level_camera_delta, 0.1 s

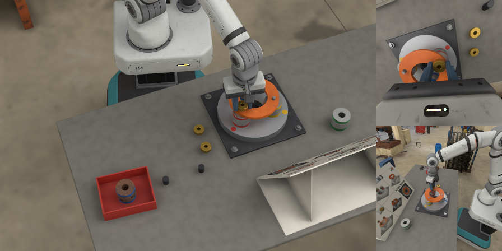R 123 1456 1058, 0 100 -1, -98 0 -18, 32. Camera 1559, -2 83 56, 100 2 0

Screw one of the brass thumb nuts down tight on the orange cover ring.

R500500500500500500468
